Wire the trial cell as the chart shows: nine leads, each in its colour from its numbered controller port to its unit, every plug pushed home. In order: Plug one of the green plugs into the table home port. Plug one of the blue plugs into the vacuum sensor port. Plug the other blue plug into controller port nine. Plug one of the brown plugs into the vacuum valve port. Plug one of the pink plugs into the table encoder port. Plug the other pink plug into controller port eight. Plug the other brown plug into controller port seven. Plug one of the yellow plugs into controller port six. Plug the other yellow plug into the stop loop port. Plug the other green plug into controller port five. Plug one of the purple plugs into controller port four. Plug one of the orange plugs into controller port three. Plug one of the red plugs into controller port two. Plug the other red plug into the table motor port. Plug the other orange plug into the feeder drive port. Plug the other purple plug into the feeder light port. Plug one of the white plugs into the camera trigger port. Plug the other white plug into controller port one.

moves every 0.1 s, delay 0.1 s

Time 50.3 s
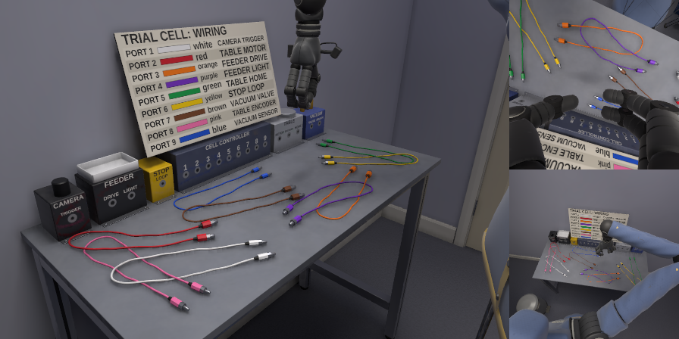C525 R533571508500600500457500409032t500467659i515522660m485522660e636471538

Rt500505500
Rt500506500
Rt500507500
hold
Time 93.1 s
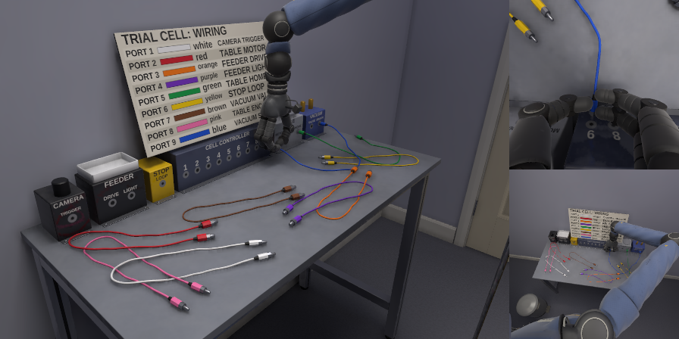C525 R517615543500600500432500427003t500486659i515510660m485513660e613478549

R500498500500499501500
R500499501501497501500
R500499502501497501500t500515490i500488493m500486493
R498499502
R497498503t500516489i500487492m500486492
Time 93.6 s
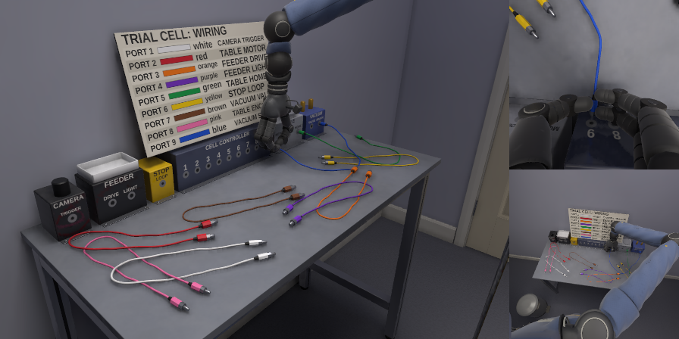C525 R516615544499600501434500425002t500486659i515510660m485512661e613478549

R496498503
R496498502t500517489i500486492m500485492
R497498502
R496498503
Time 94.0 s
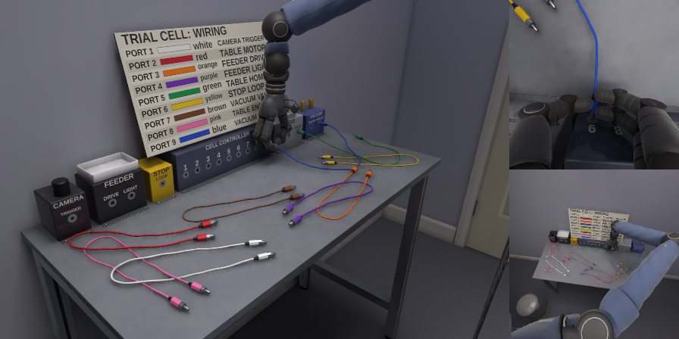C525 R514616546499600501434500425002t500486659i515510660m485512661e612478549

R495498503t500518488i500485491m500484491
R495498504
R494498505
R493498505
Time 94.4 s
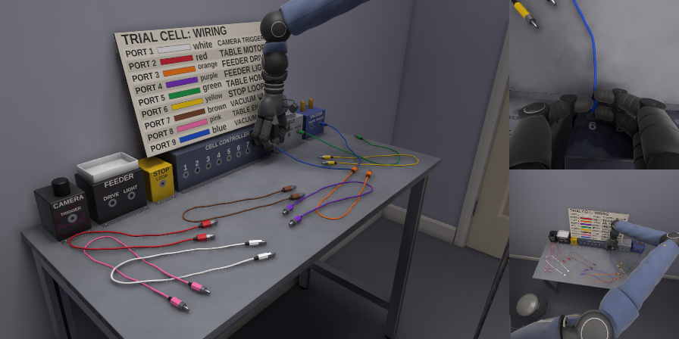C525 R514616547499600500434500425002t500487659i515509661m485512661e610478549

R494498505
R493498506
R500498499
hold
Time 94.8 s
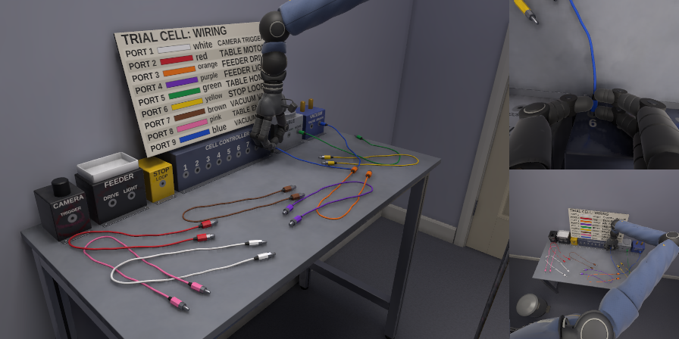C525 R513616548498600501435500424002t500487659i515509661m485512661e611478549

hold
hold
hold
hold
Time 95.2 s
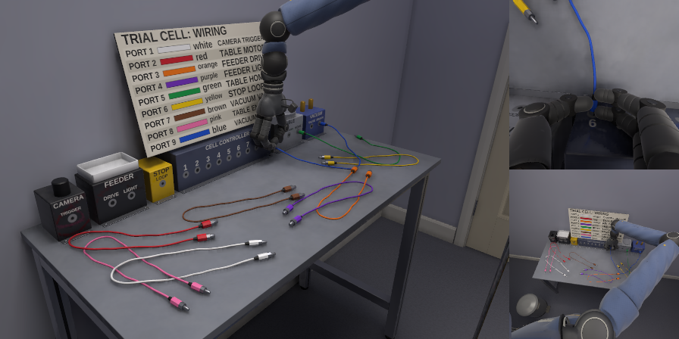C525 R513616548498600501434500425002t500487660i515509661m485512661e611478549

R500498499
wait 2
R501497498t500516489i500487492m500486492
Rt500507494i500497495m500495495
Rt500496499i500507498m500505498
R502497498t500492500i500511499m500508499
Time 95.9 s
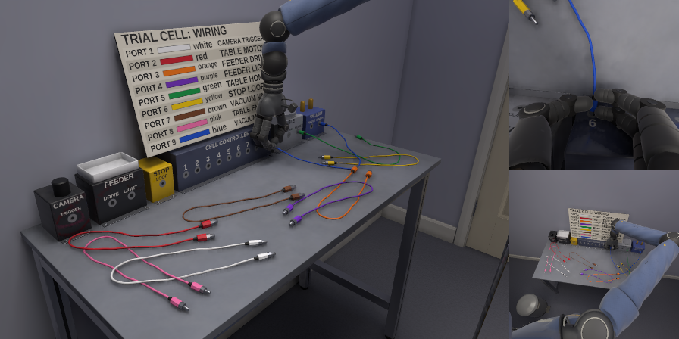C525 R513616547498600501434500425002t500486659i515510660m485512660e611478549

Rt500491501i500511501m500509500
R502497498t500494500i500506501m500506501
R503493498t500498500i500502501m500502501
R504489497
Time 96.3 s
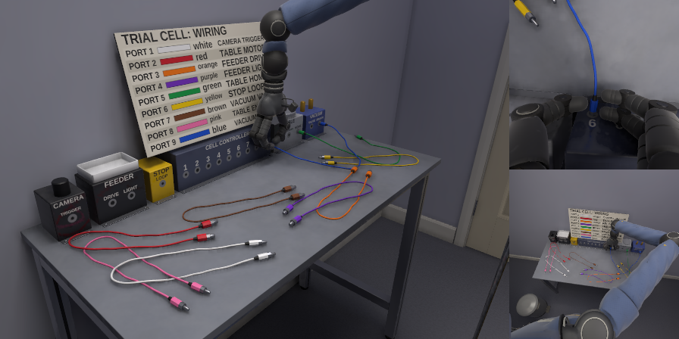C525 R513615547498600501434500425020t500478659i515520660m485521660e612478549

R506490493m500499500
R509492488500502500500t500501500
R513490481500506500500
R516488476500511500500
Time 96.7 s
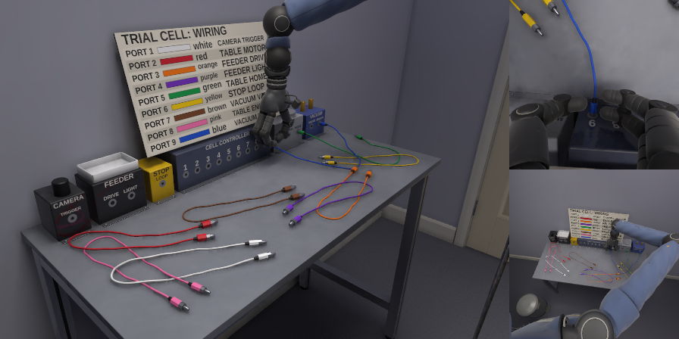C525 R517611544498600501432500426020t500478659i515520660m485520660e617477549

R511488474500518500500e507498501
R504491474500526500500
R498495474499533499500
R496498473499537499500
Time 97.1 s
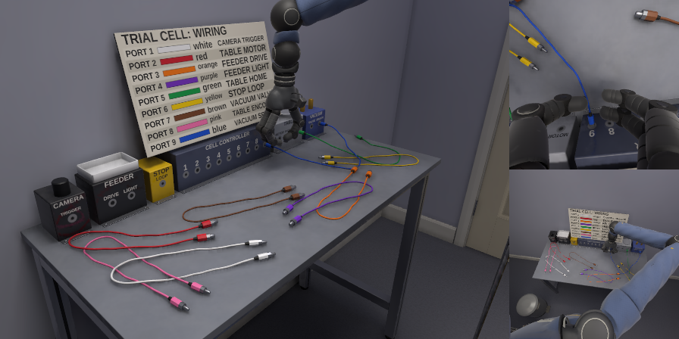C525 R520607533499600502412500452019t500479659i515520660m485520660e618477549

R497498469499538500500e489504499
R503499465499538500500
R506498462500539500500
R508498461500538500500
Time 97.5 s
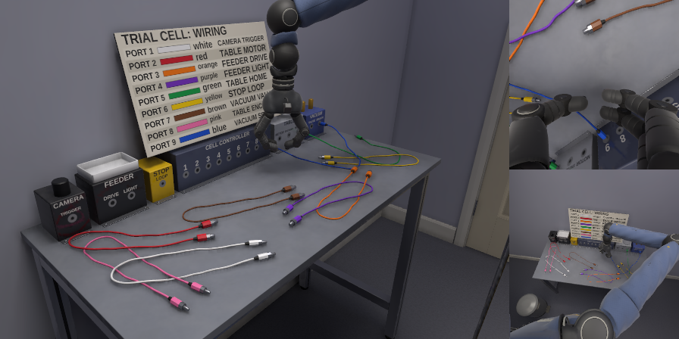C525 R520607519500600501400500509019t500479659i515520660m485520660e614479549

R509500460499537501500e495506499
R509502460499536501500e494505499
R508504463499530500500e492505499
R506507467499523500500
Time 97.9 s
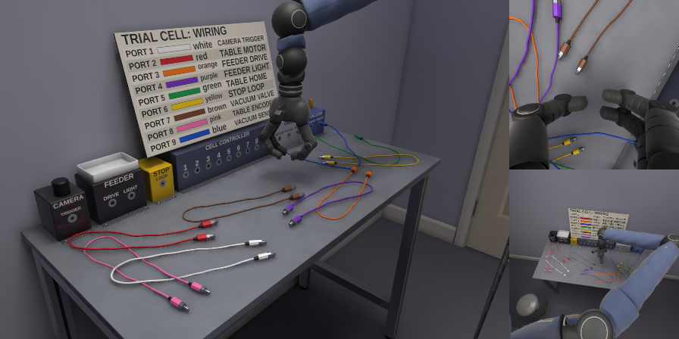C525 R524608502500600501420500560019t500479659i515520660m485520660e611481549

R505509475499516500500
R505509483500509500500
R502505490500504500500
R501503495
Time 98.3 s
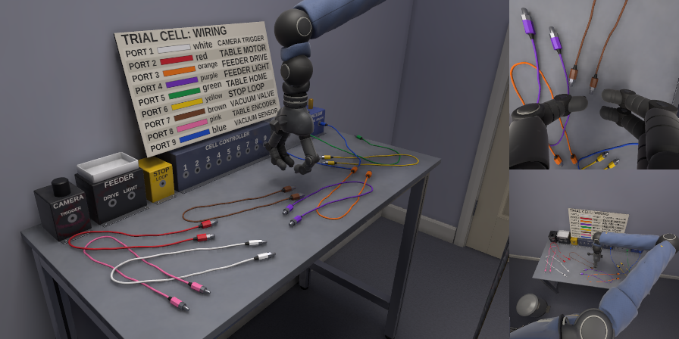C525 R526612493500600501434500575019t500479659i515520660m485520660e607484548

hold
hold
hold
R494507495495498496500
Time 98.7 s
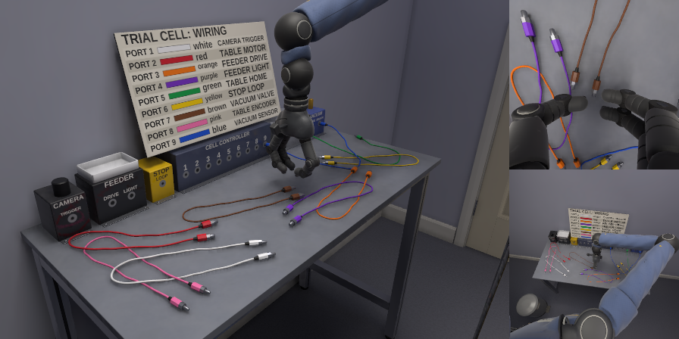C525 R526613492500600500435500576019t500479659i515520660m485520660e607484548

R488516492490496492500
R487520493491496492500
R492519495494498495500
R497515496497499497500
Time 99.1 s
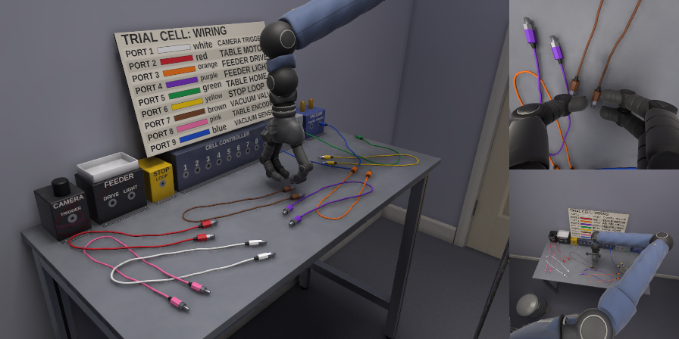C525 R521620490511599489432515572019t500479659i515520660m485520660e597489545

R501510498e493503498
R502507499e497503499
R500503499e501503500
R500501499
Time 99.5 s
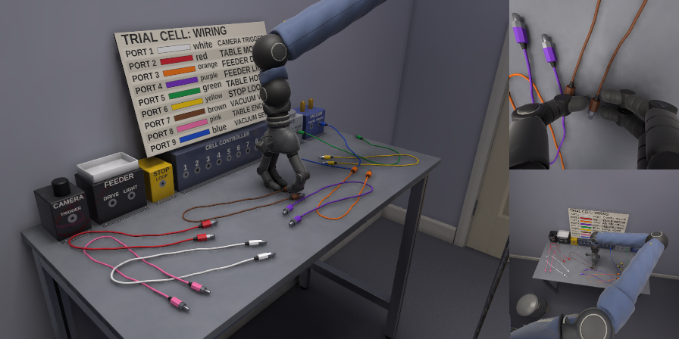C525 R521625489513598487432518571019t500479659i515520660m485520660e595490545

hold
hold
R501496499
R501490499m500501501
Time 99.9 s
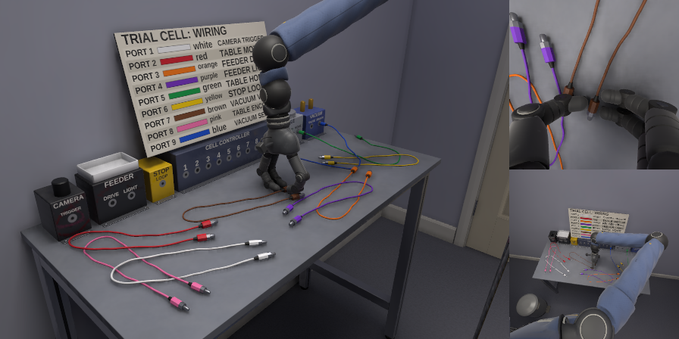C525 R521625489512598487432518571019t500479659i515520660m485520660e596490545

R500483499
R501478499
R505476501
R509479504501500501500
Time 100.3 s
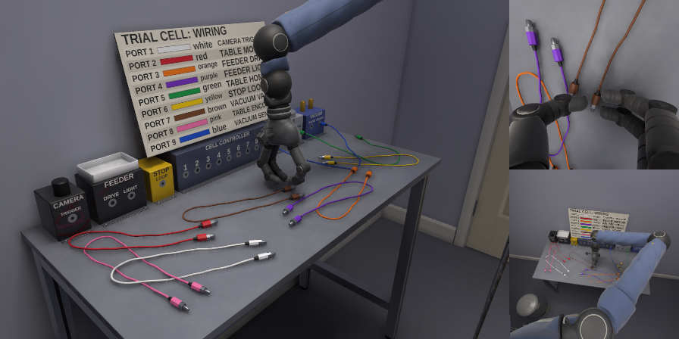C525 R522617490512599488432517571019t500479659i515520660m485520660e599487546

R512486505507500507500e522492505
R512493504513500512500
R508496501510500509500
hold
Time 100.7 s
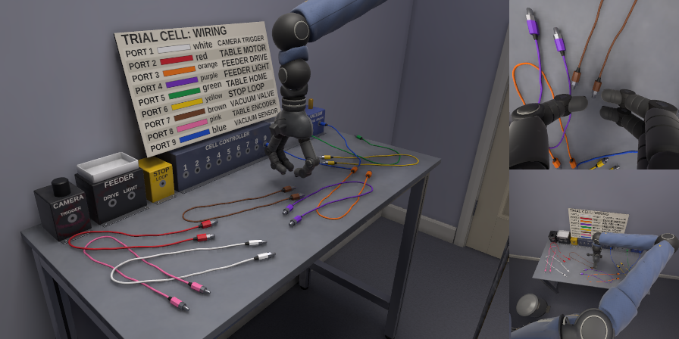C525 R526613492499600500431500572019t500479659i515520660m485520660e608484548

hold
hold
R498501498m500499500
R495503496t500503499i500498499m500498499
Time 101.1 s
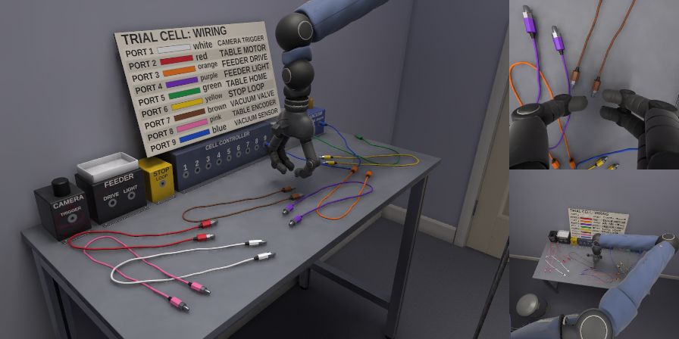C525 R525614492499600500431499572019t500479659i515520660m485520660e607485548

R488508492t500502500i500497500m500497500
R481514489t500503498i500497499m500497499
R477516488t500501500i500499500m500499500
R478515488
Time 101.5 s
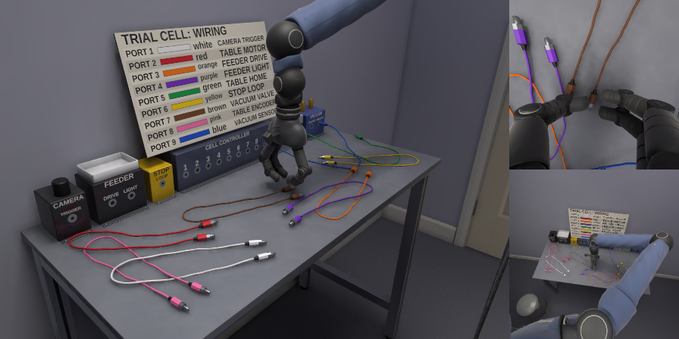C525 R518620488500600500431500572014t500482658i515518660m485517660e597488545

R486510491500500500500
R493505495
R498506498e495502498
R500508498
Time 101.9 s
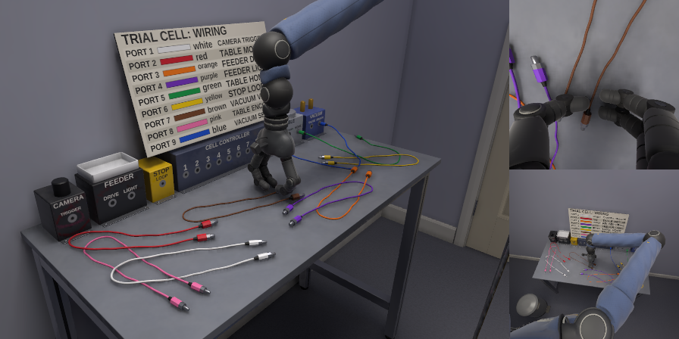C525 R514624486500600500431500572014t500481658i515518660m485517660e591490544

R500507498
R501506499
R501503499t500499500
Rt500499501i500500501
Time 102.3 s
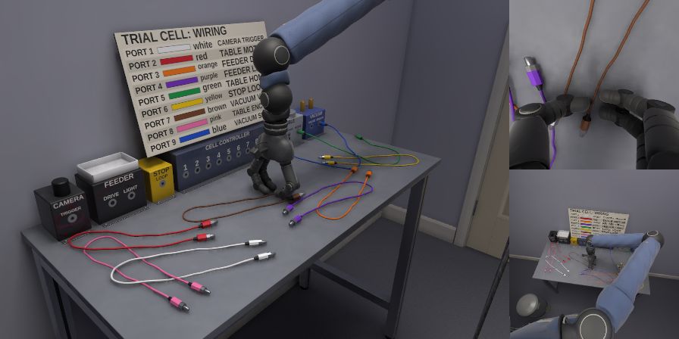C525 R513626486500600500431500572013t500482658i515517659m485517659e590491543

hold
hold
R501501499t500504501i500496501m500496501
R501500499
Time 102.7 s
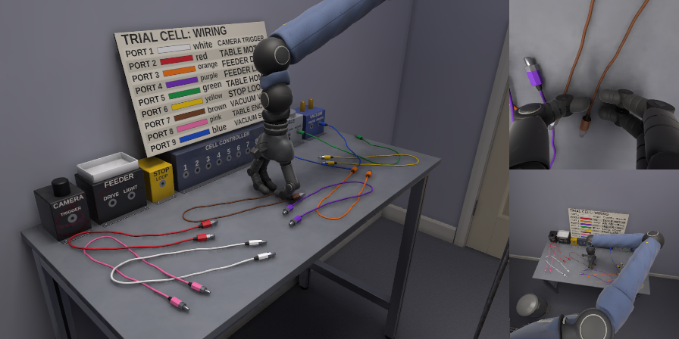C525 R513626486500600500431500572012t500482658i515517660m485517660e591491543

R501500499i500496501m500496501
R501500499t500503500i500495500m500495500
Rt500503500i500495500m500495500
Rt500503500i500495500m500495500
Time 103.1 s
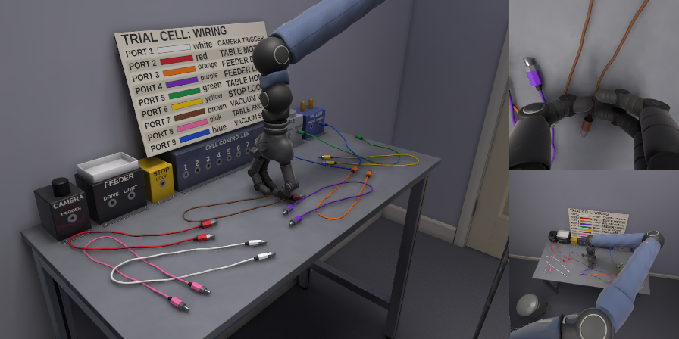C525 R513626486500600500431500572002t500487658i515511660m485511660e591491543

Rt500503500i500496500m500495500
Rt500504500i500495500m500495500
R501498499i500495500m500495500
R501496499t500499500i500495500m500495500
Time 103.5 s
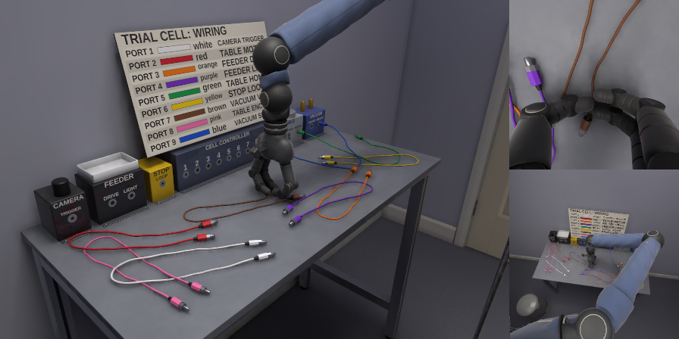C525 R513626486500600500431500572000t500489659i515507661m485507661e591491543

R499492501t500502499i500499499m500498499
R495487502t500505497i500497497m500496497
R489488504t500508496i500496497m500495496
R484491507i500495497
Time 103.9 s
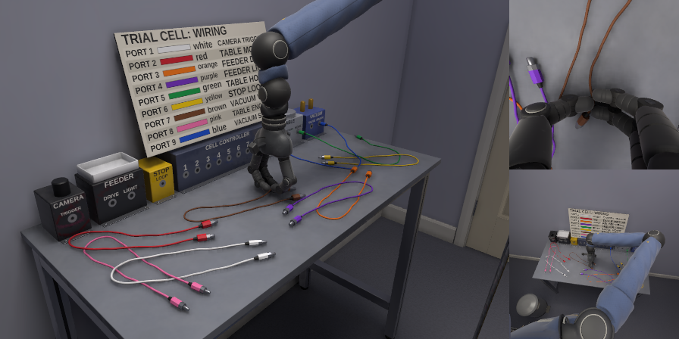C525 R511622488500600500431500572000t500489659i515506660m485506660e590490543

R482495510
R481499511e490498497
R481503511e488500496
R483505509e489503496
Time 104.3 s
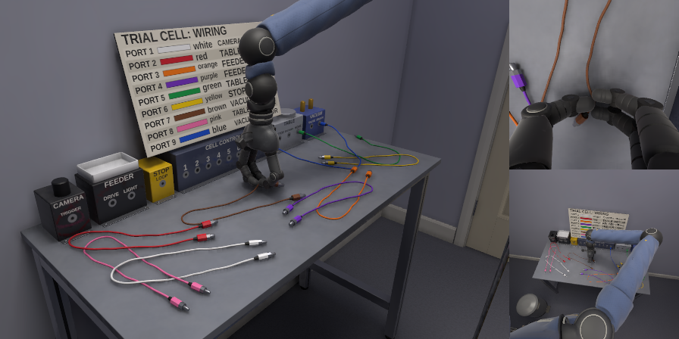C525 R502622493500600500431500572000t500490659i515506660m485506660e585489542

R489506506
R493505503
R497502501
hold
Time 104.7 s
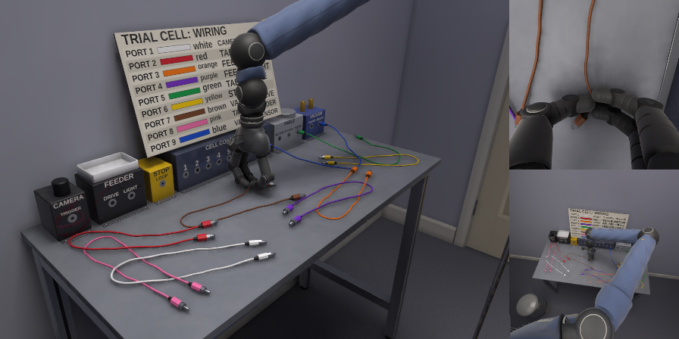C525 R498625495500600500431500572000t500490659i515506660m485505660e583490541

R500499499
hold
hold
hold
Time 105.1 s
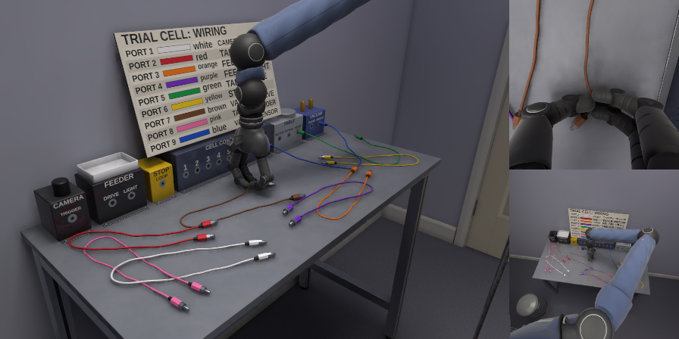C525 R498625495500600500431500572000t500490659i515506660m485505660e583490541

R501498499t500504497i500497498m500497498
R501497499t500498498i500504499m500504499
R501497498t500491500i500511500m500512500
R502498498t500489501i500514501m500514501
R503497496t500491501i500512501m500512501
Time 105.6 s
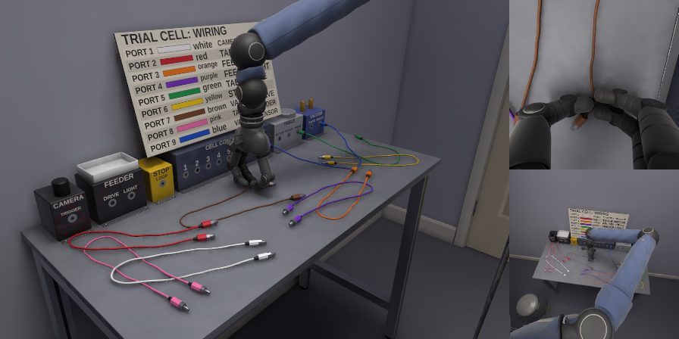C525 R498625495500600500431500572009t500483658i515515660m485514660e583490541

R505495494i500506500m500506500
R508493491i500502500m500502500
R509491490
R507491492
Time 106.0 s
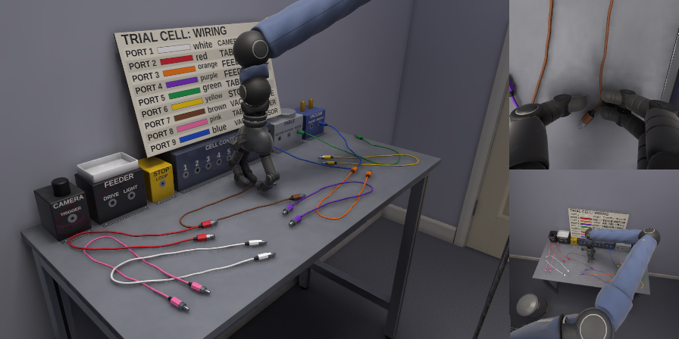C525 R501623492500600500431499572020t500478658i515520660m485520660e585489542

R503491497
R501486499500499499500
R500480499500498499500e500488501
R500475498500494500500
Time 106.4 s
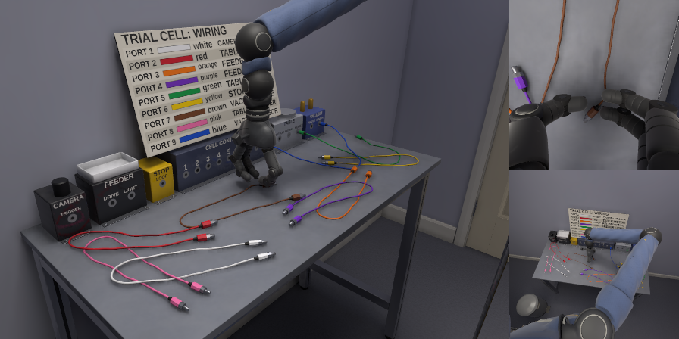C525 R502617491500600500430500571020t500478658i515520660m485520660e586486542

R501473498500488500500
R503477497500479499500
R502482497500472499500
R502489498500465499500e499490500
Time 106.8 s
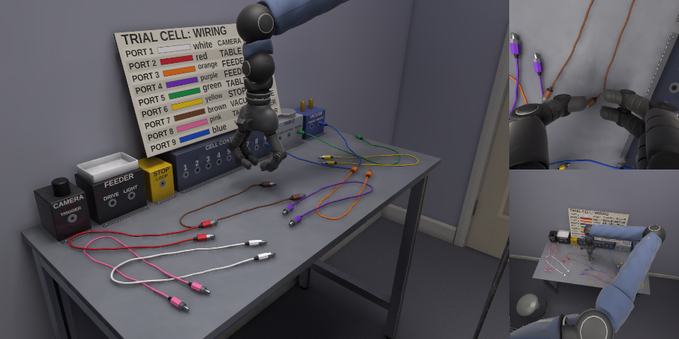C525 R503607491500600500412500547020t500478658i515520660m485520660e587481543

R502493498500459499500
R502496497500457500500
R503498497500457500500e499495500
R504499497500457499500
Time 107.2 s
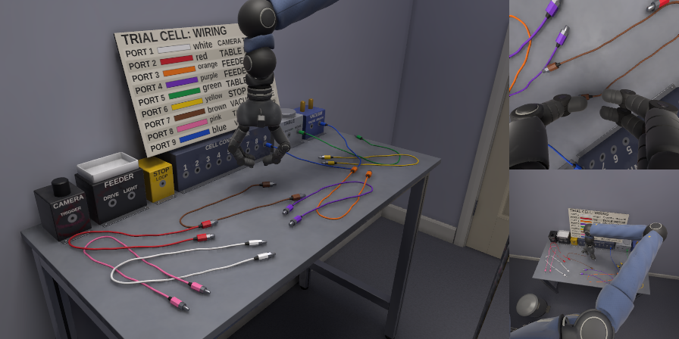C525 R504606490500600500401500484020t500478658i515520660m485520660e587477543

R503498497500456499500
R503499497501456500500e500497500
R503498497501457500500
R503498497500456499500e499494500
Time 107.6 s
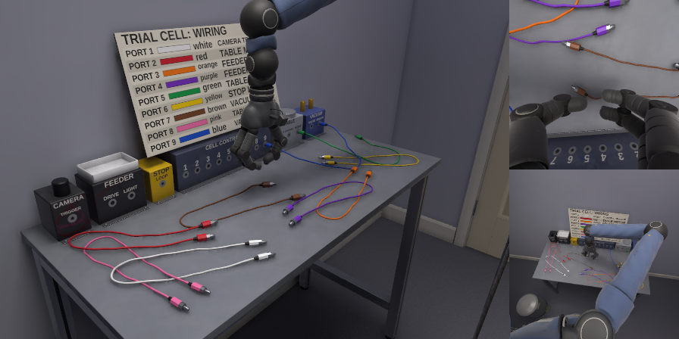C525 R505606490500600501432500426020t500478658i515520660m485520660e587475543

R503499497500456499500
R502499497500457500500e498493499
R503499497500457499500
R503497497500457499500
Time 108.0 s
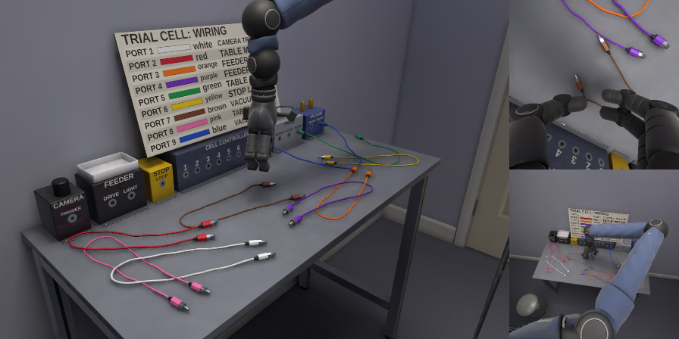C525 R506606489500600500493500400020t500478658i515520660m485520660e585472542

R504498497500457500500
R503499498500457500500e499494499
R503499498500456500500
R502498497501456500500
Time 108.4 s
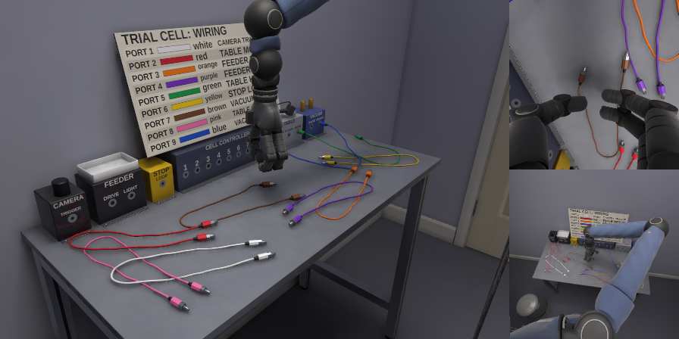C525 R507606488500600500556500417020t500478658i515520660m485520660e585469542

R503498497501456500500e498493499
R503498497500456499500
R503498497500456499500e504507502
R504499497500457499500
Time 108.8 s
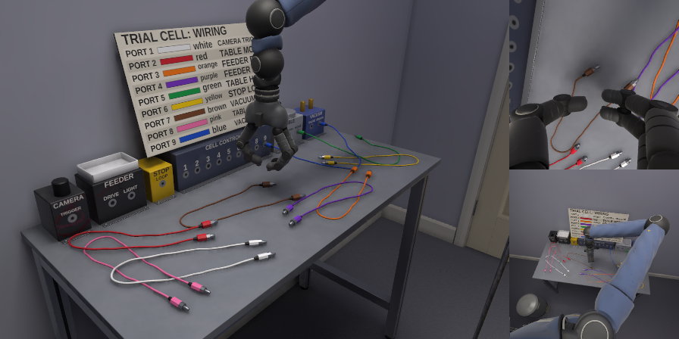C525 R508606487500600500596500471020t500478658i515520660m485520660e585468542

R504499498500456500500
R503498497500457500500
R503498497501457500500
R502498497501458500500
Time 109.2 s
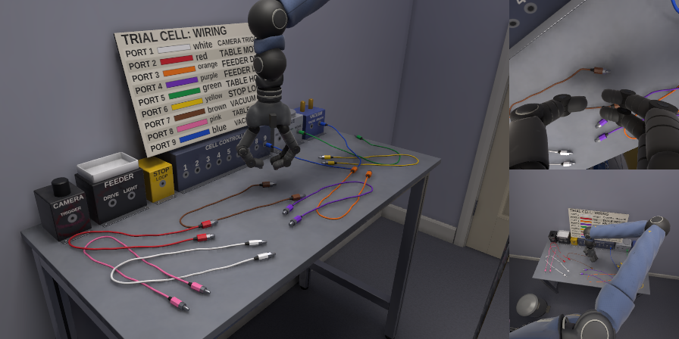C525 R509606487500600501593500537020t500478658i515520660m485520660e585467542

R503499497500462499500e505509502
R503499497500469499500
R503499498500477500500
R501497498500485500500
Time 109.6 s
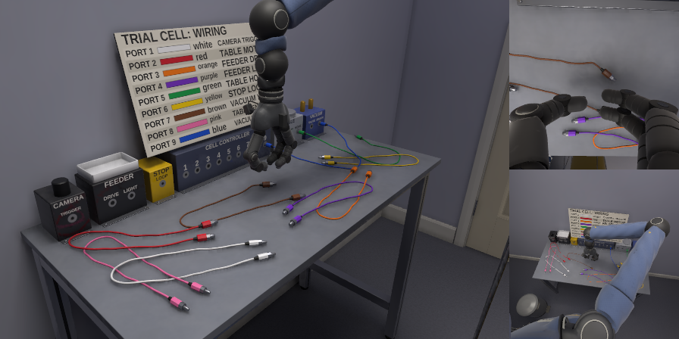C525 R510606486500600501565500576020t500478658i515520660m485520660e586469543

R501498498500492500500
R500499498500497500500
R500499499
hold
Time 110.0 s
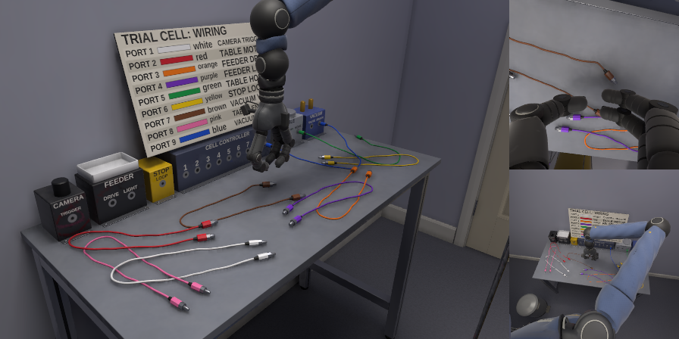C525 R510606486500600500559500581020t500478658i515520660m485520660e586469543

hold
R501498499500502500500
R501498499500505500500
R501499499500512500500
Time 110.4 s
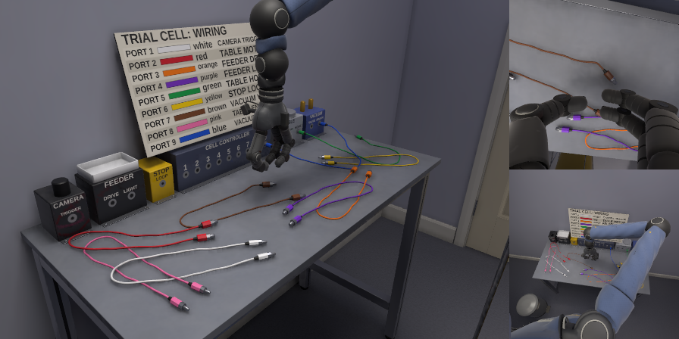C525 R510606486500600500562500579020t500478658i515520660m485520660e587469543

R501499500500519500500
R501499501501528501500
R501498501501534501500e503506501
R502499501500538500500
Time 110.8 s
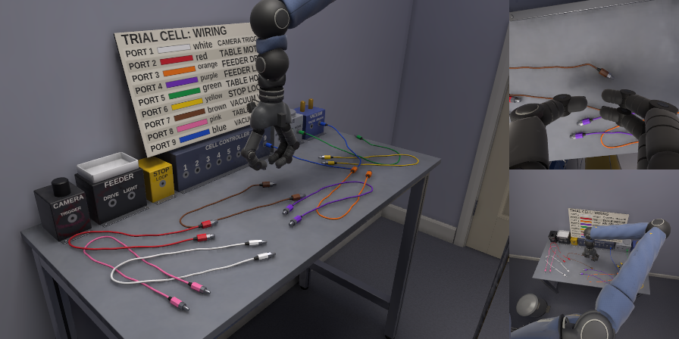C525 R510606487500600501588500548020t500478658i515520660m485520660e588471543

R501499502500541500500
R501499502500542501500e504505501
R501498502500542501500
R501498502500542501500
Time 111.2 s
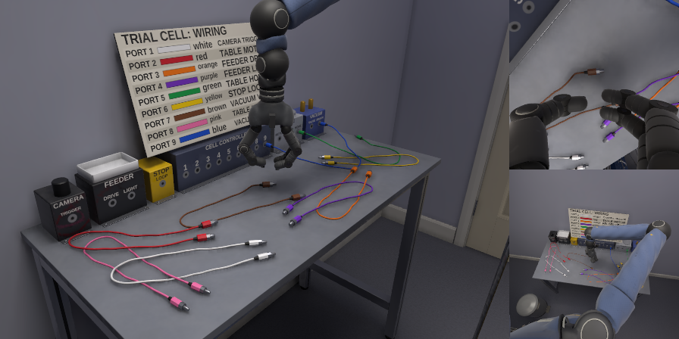C525 R510606488500600501599500486020t500478658i515520660m485520660e590473544

R502499502500543500500
R501498502500542500500
R500498502500541501500e503504501
R501499502501542500500
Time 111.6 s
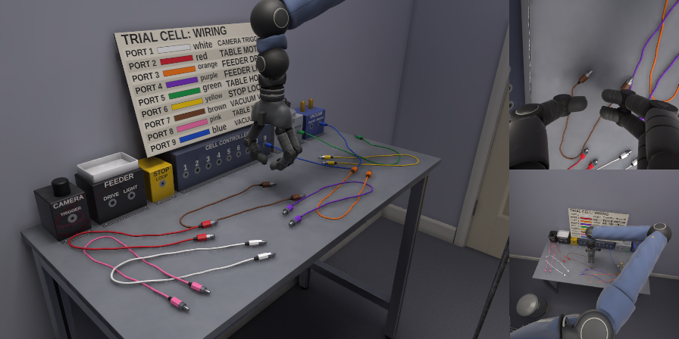C525 R511606490500600500570500429020t500478658i515520660m485520660e592476545

R501498502500542500500
R502499502500542501500e507506502
R502499502500542501500
R501498501500542500500
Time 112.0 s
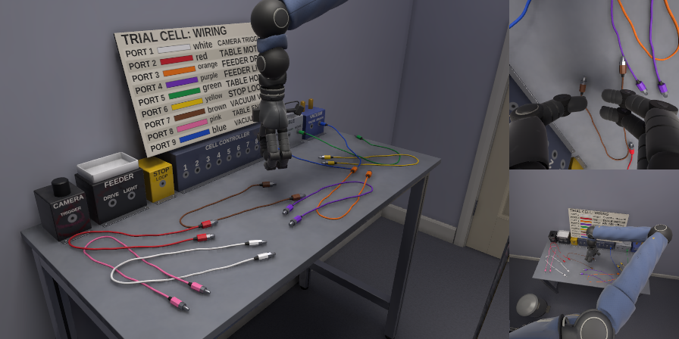C525 R511606491500600500513500401020t500478658i515520660m485520660e594478545

R501498501500542500500
R501499502500542501500e505504501
R502499502500542501500
R501498502500542500500
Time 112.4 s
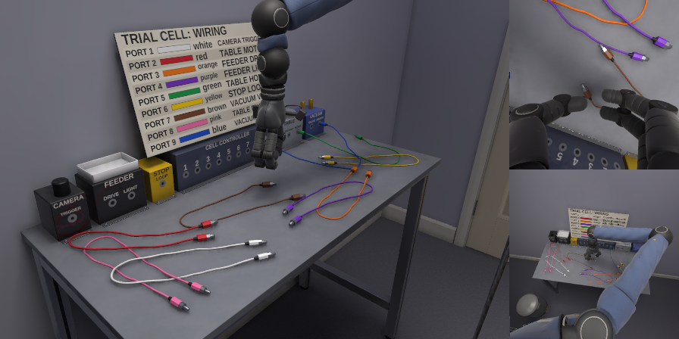C525 R511606493500600500450500413020t500478658i515520660m485520660e596480546

R501498502500542500500e504505501
R501498501500542501500
R501498501500542501500e505503501
R501498502500542500500
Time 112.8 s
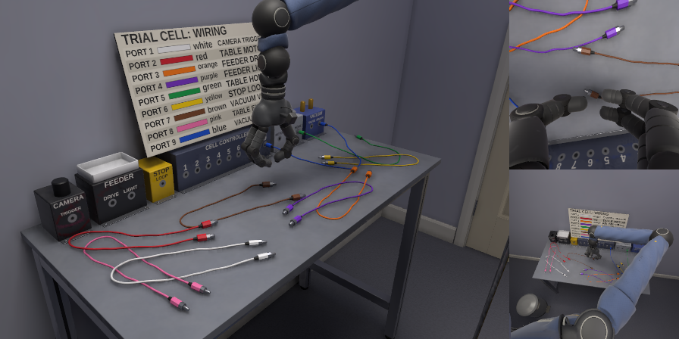C525 R512606494500600500408500461020t500478658i515520660m485520660e598482546

R502499502500543500500
R502500502501543500500e504505501
R501498502501542501500
R501498502500542501500
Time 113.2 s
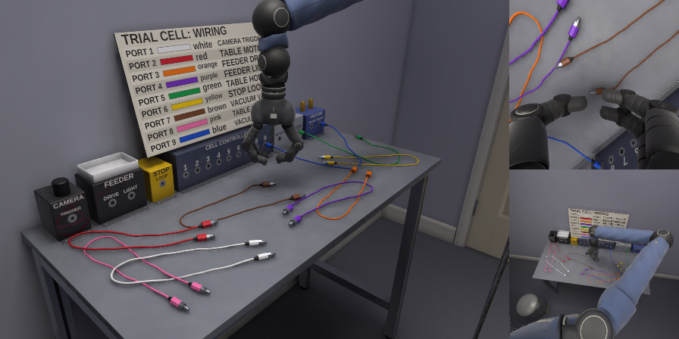C525 R512606495500600501403500525020t500478658i515520660m485520660e599483546

R502499502500539500500e504503501
R501499500500525500500
R499499499500511500500
R500499499500504500500
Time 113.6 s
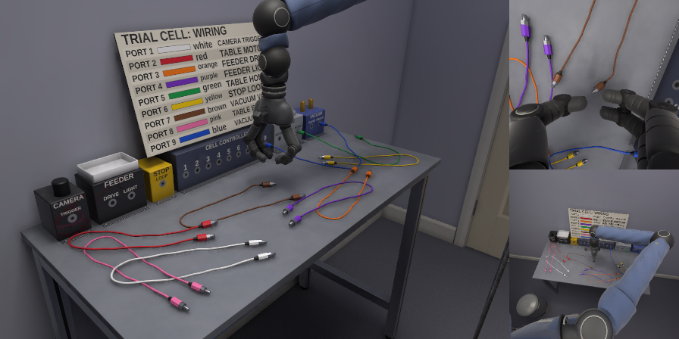C525 R512606496500600500421500561020t500478658i515520660m485520660e599484546

R501499499500503500500
R501499499500503500500
R500499499501503500500
R500499499501504501500
